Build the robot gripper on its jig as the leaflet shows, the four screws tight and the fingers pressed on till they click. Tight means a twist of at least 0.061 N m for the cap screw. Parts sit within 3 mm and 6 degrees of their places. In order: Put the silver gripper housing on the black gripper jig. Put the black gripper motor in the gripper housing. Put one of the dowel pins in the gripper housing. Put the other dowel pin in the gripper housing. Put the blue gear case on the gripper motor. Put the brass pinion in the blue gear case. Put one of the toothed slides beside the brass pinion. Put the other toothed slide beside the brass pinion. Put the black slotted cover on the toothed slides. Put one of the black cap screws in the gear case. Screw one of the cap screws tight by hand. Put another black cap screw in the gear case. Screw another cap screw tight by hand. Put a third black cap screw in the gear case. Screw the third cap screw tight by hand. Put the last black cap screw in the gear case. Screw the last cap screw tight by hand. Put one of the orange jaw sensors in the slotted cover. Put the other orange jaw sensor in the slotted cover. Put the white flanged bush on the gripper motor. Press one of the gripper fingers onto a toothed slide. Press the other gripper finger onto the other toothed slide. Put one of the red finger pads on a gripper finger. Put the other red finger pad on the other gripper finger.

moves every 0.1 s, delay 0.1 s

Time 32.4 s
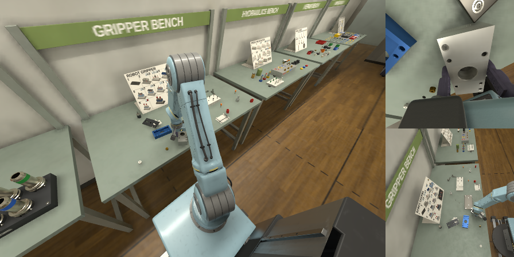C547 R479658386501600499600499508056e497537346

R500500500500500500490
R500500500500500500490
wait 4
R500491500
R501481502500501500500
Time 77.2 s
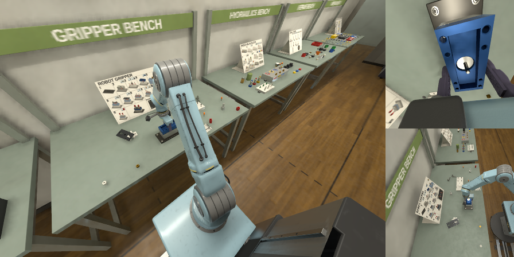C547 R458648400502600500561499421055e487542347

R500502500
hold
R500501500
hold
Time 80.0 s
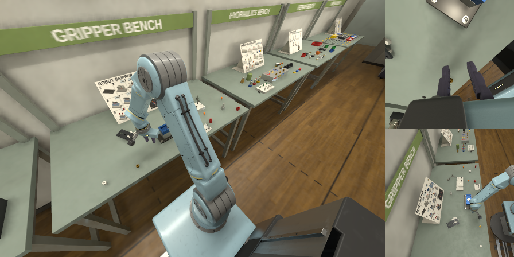C547 R437645362501600500599499487030e483532331

R474514450500468500500
R476517453500474500500
R479520460499480500500
R487520474499487500500
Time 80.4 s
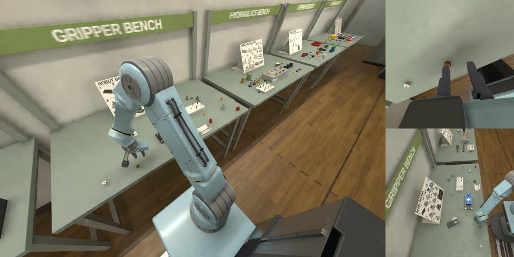C547 R426651341501600500595499531030e475534326

R493518486500493500500
R498510495
R499503499
hold
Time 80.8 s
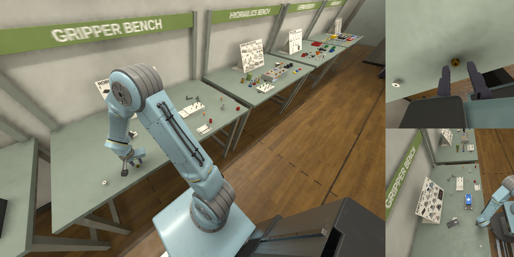C547 R423657335501600500592499540030e468538325

hold
hold
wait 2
R502504499
R503509498
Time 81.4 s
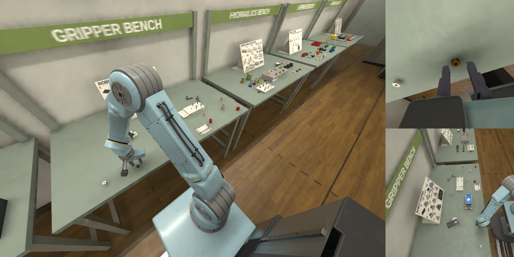C547 R423657335501600500592499540030e468538325

R502511499
R501511500
R501507500
R501504500
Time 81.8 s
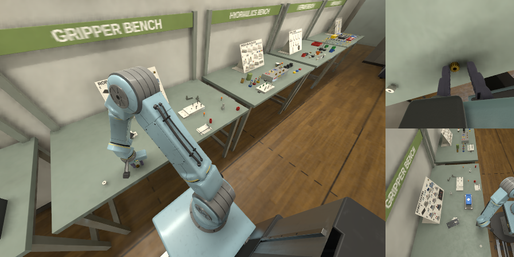C547 R424662335501600500592499540030e465540326

hold
R501501501
R501500500500500500469
R500500500
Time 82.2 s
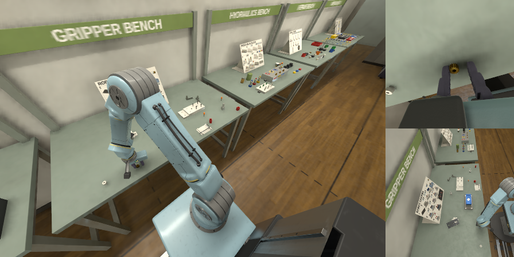C547 R425663335501600500592499540030e465540326

hold
hold
hold
hold
hold
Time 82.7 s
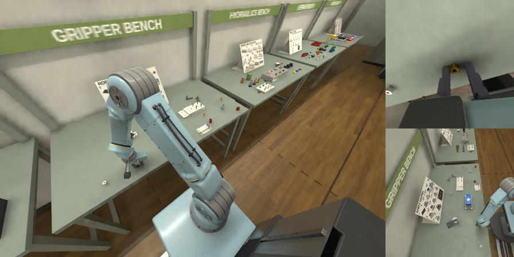C547 R424663335501600500592499540023e465540326

hold
hold
hold
hold
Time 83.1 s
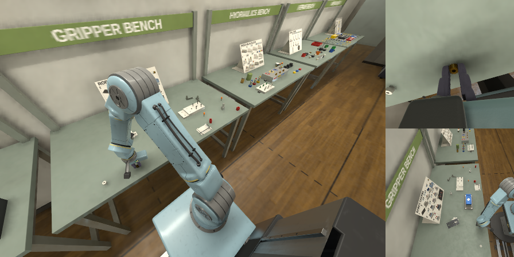C547 R424663335501600500592499540014e465540326

hold
R501492501
R503483504
R509475515
R516472527e533485510
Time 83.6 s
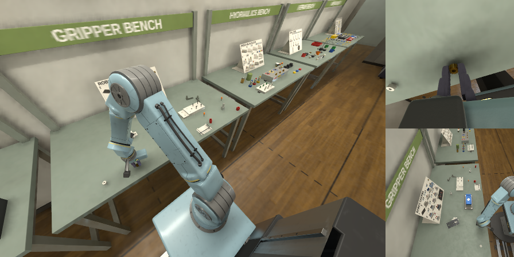C547 R425659336501600500592499540014e468538326

R523474537
R527478543
R528482546
R529485548
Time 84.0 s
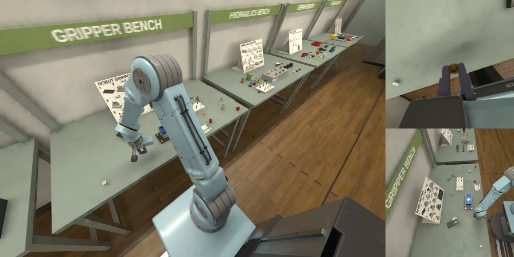C547 R434648351501600499592500540014e482533331

R530487548
R529487548
R529487548
R530489548
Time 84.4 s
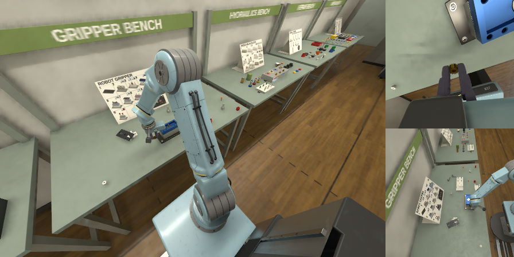C547 R447642372501600499592500540014e493532337

R528492545
R524495540e517508517
R517501528
R511506517
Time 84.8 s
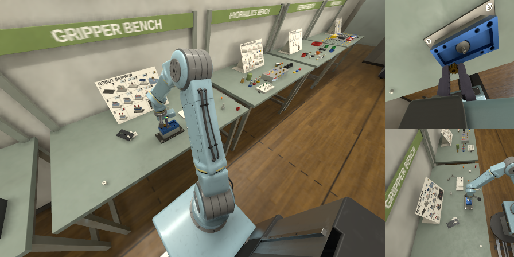C547 R459638391501600499592500540014e502535344

R505505507
hold
R500500500
hold
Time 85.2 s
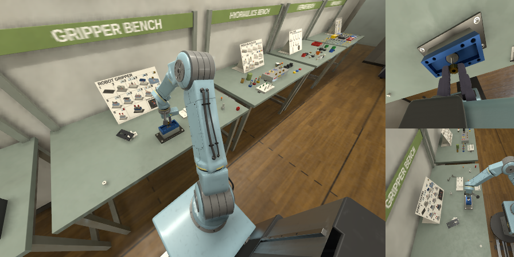C547 R462640396501600499592500540014e503536347

hold
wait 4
R499502500
R499504499500500501500
R500504499
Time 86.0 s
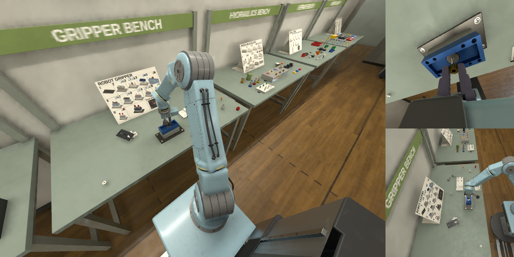C547 R462640396500600499592500540014e503537347

R500503500
R500503500
R500503500
R500504500
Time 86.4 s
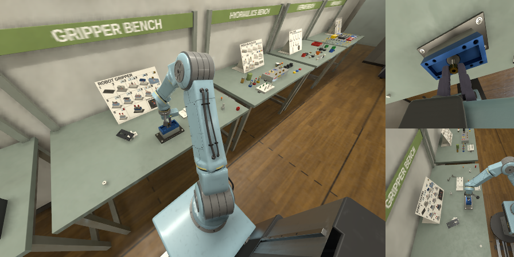C547 R462642395500600499592500540014e503537347

R500505500
R500505500
R500504500
R500504500
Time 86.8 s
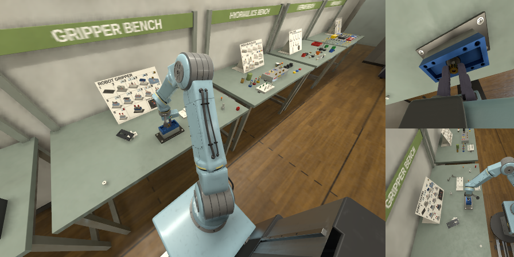C547 R462644395500600499592501540014e502538348

R500504500
R500505500
R500505500
R500504500
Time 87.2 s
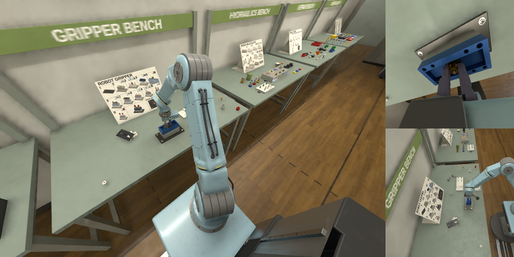C547 R462646395500600499592500540014e502539349

R500502500
R500502500
R500502500
hold
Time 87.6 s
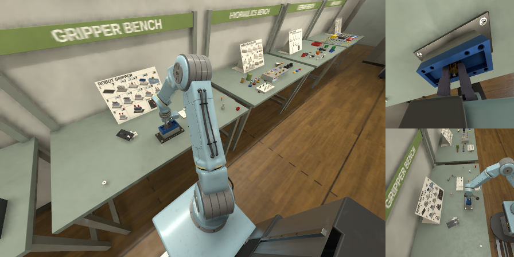C547 R462647395500600499592500540014e502539350

hold
hold
R500501500500500500515
R500501500500500500507
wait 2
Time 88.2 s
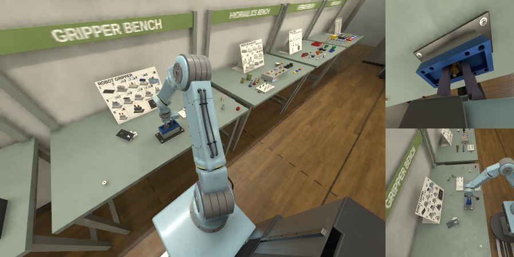C547 R462647395500600499592500540021e501540350

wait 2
R499499500
R499497500
R499490500
R501483503501499500507
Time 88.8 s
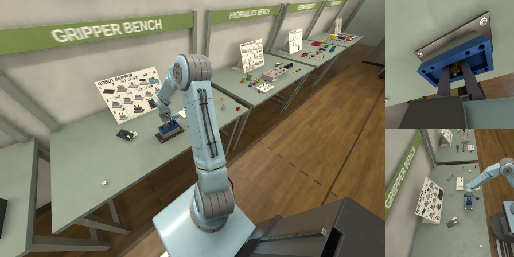C547 R462646395500600499592500540021e501539350

R505480515503493499500
R509482530506485498500
R513487546509475496500
R516492556512467493500
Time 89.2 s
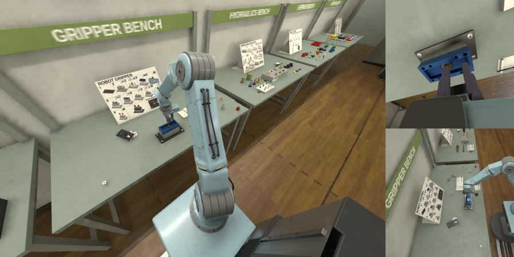C547 R464638405501600506584495554021e504538348

R517496559513463490500
R517498559514461488500
R516499555514461486500
R515499553513462483500
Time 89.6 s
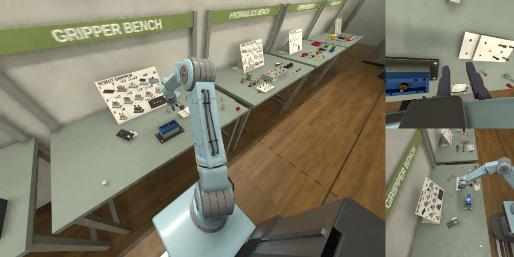C547 R472636430507596527540472587028e506544355

R514499551513463480500
R514499551513463478500
R514499550512465477500
R514499550511466474500e499522517
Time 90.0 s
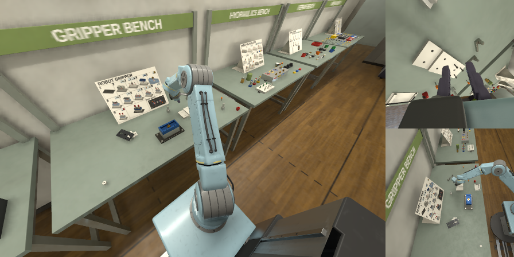C547 R478636452513586550478453586028e505551362

R514500551510467472500
R516501554510469470500
R515507555510471469500
R515516554509473468500
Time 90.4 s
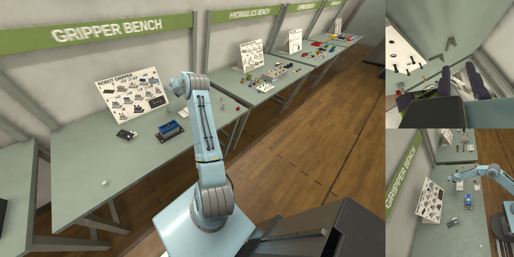C547 R485636475518570569425465556028e504562370

R513528545507478471500
R508535532506483477500
R503532518505489485500
R501525508503494491500
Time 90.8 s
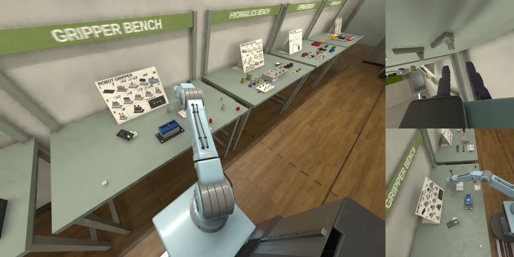C547 R490649492520556580404495527028e501582379

R499513502
hold
hold
hold
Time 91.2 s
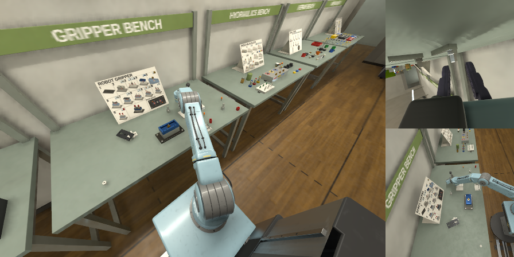C547 R490653493520553582403500524028e498588380

hold
R500501500
hold
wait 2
R501503506
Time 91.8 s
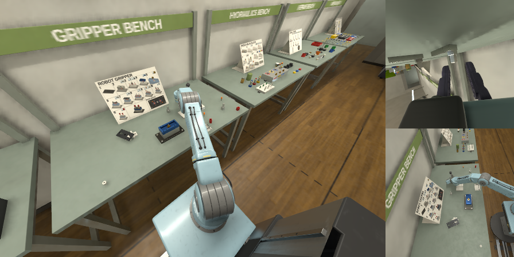C547 R490653493520553582403500524028e498588380

R503507511
R504510514500501500500
R503507513
R500505509
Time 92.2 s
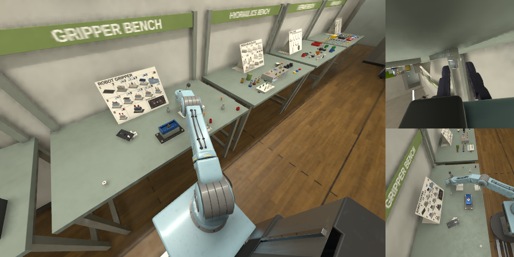C547 R491656497521554582403500525028e499595382

R499502504
hold
R500500501
R500500501500500500471
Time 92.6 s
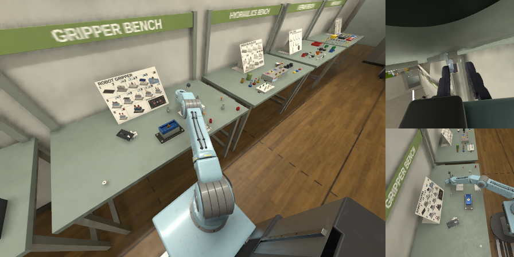C547 R491657499521553582403500525028e500600383

hold
hold
hold
hold
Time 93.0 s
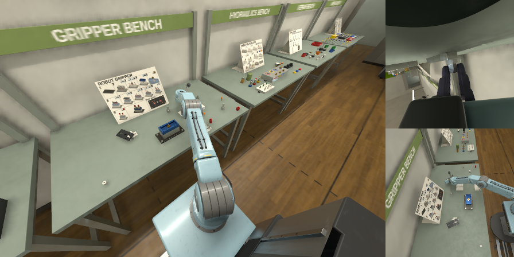C547 R491657499521553582403500525013e500601383

hold
hold
hold
R499492497
R498484493500499500500
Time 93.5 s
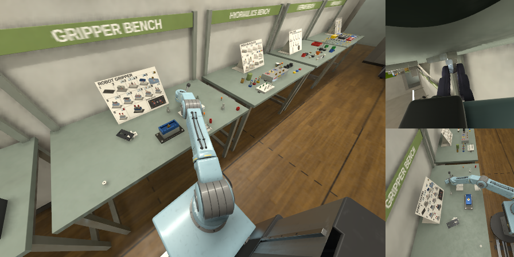C547 R491657499521553582403500525012e500601383

R494479482
R491481472500499500500e492451485
R487481464500498500500e489448480
R487485457499498500500e487449476
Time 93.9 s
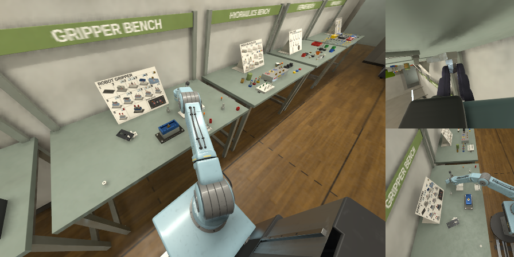C547 R488650492520553582403500523012e498585379

R485488451499497500500e488452474
R484488446500497500500e492454472
R483489443500497500500e496458472
R481490442500496500500
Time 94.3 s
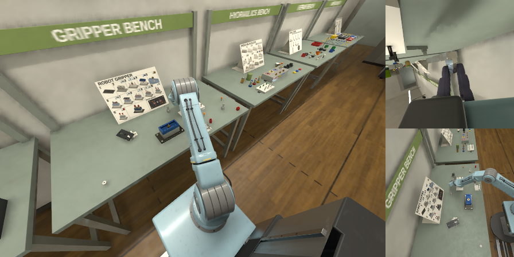C547 R482644472516553583402500519012e493564368

R482490443500496500500
R482490442500496500500
R481490442500496499500
R481490443499496499500
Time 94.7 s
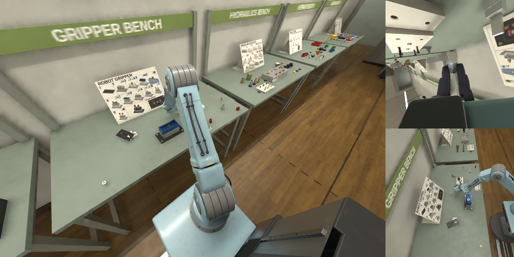C547 R474639447510553584401499512012e492548356

R481490442499496500500
R482489443500496500500
R482490443500496500500
R481492442500497500500
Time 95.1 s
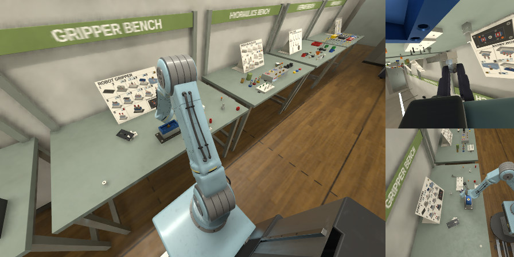C547 R466634422505554584400500506012e490537343

R483494446500498500500
R485499454500498499500
R489504464
R493509480500499500500
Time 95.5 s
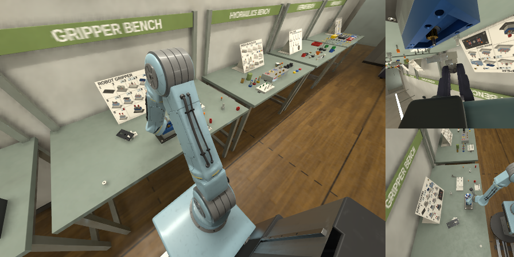C547 R459631399501553584400500502012e487531331

R497512492
R499508498
hold
hold
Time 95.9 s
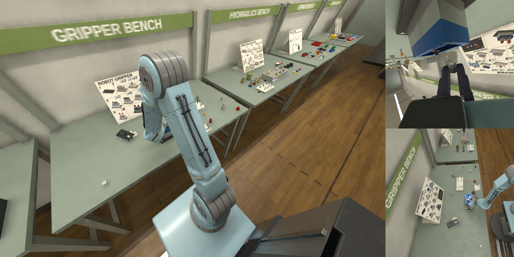C547 R458635393500554584400500501012e484532331

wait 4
R500500500
R500502500
R500503500
R501503501
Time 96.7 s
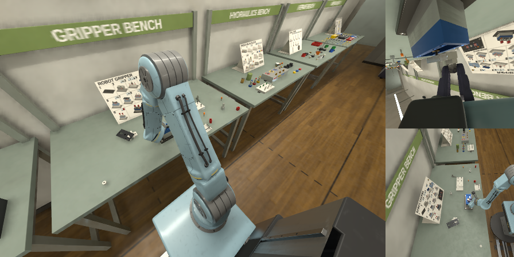C547 R457636393500554584400500501012e484532331

R501502500
R500502500
R500502500
R500502500e501502505
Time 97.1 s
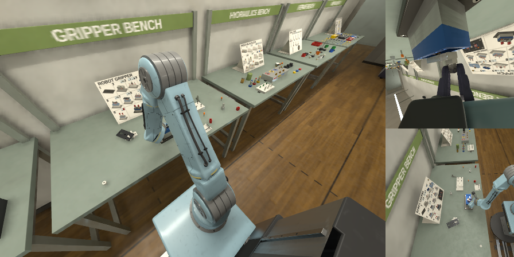C547 R458637393500554584400500501012e483533332

R500502500
R501502500
R500501499
R501500499
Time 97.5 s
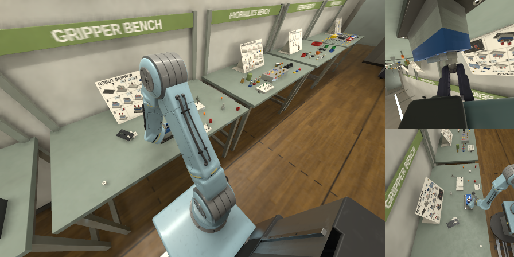C547 R458638393500554584400500501012e483534334

R501500499
R500502499
R500503499
R500504500
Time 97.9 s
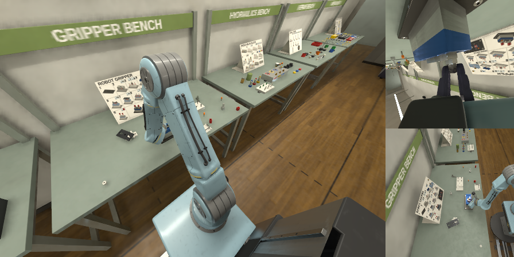C547 R458638393500553585400500501012e483534334

R500503500
R500502500
R500502500
hold
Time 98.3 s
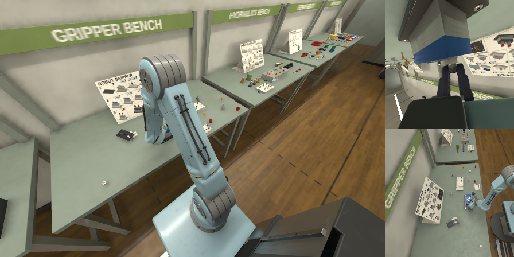C547 R458640393500554584400500501012e482535335

R500502500
R500502500
hold
R500501500
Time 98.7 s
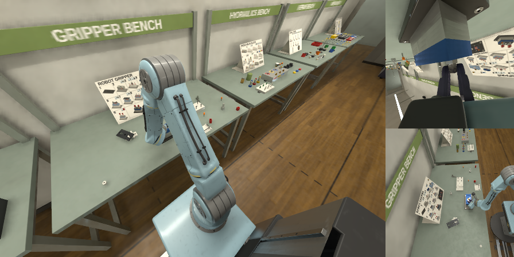C547 R458641393500553585400500501012e482536335

hold
hold
R500500500
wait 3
R500500500500500500515
R500500500500500500507
hold
hold
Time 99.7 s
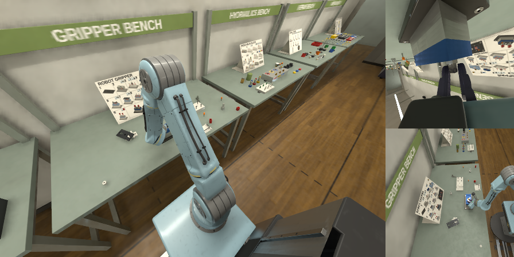C547 R458641393500553584400500501019e482536336

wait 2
R500500499
R501500498
R501496493
R500492489
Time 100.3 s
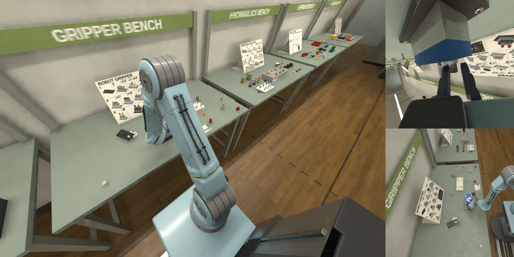C547 R458641392500553584400500501019e482536335

R500487492
R502486500500501500508
R508488513
R514492526499502500500
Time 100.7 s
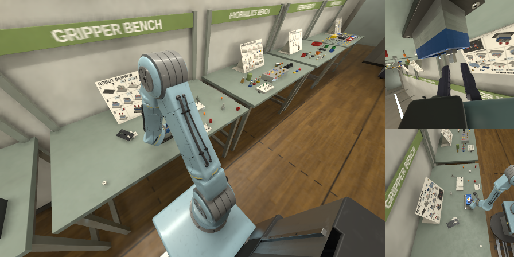C547 R458636390501553585400500501020e484532331

R520495540499503500500
R525498548499504500500
R527499553499505500500
R528500553499505500500
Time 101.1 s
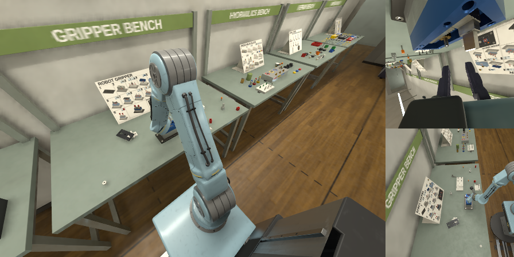C547 R467633406504555584400500505027e490532335

R528500553498505500500
R528500553498505500500
R528500553499506501500
R528501553499506501500
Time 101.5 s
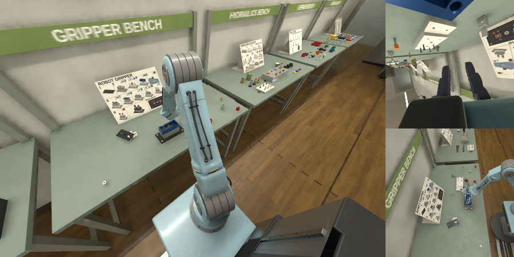C547 R479633429511557582401500514027e495537345

R529500554498506500500
R528500553498506500500e505522525
R526500552499506501500e505524525
R527501551499506501500e506527526
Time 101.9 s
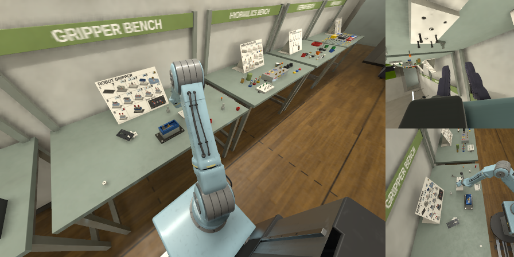C547 R491634453519559579403501523027e498546356

R526501551499505500500e510531528
R527503553499505500500e519537531
R526509550499505501500
R524516547499504501500
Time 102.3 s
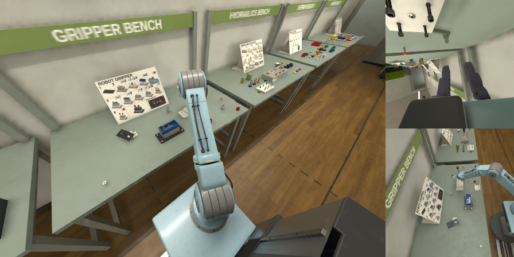C547 R503635475525560576405501531027e503559368

R519526539499504500500
R515536529499503500500
R508535517499502501500
R504528507
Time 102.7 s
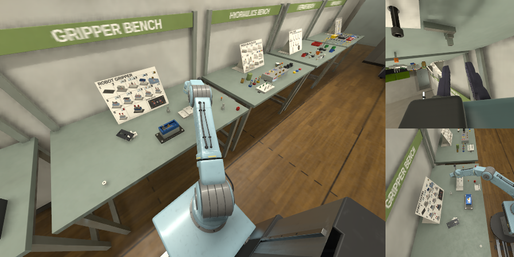C547 R513645492530562573407501537027e510581380

R500516502
hold
R499502500
hold
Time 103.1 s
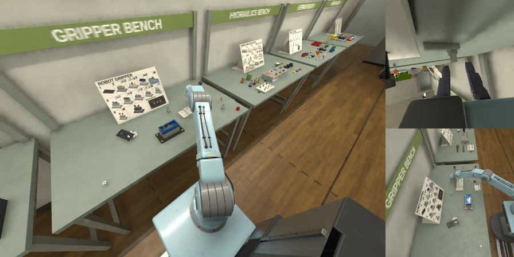C547 R514653494530562572408500538027e510589382

hold
hold
hold
R502504504
R504507509
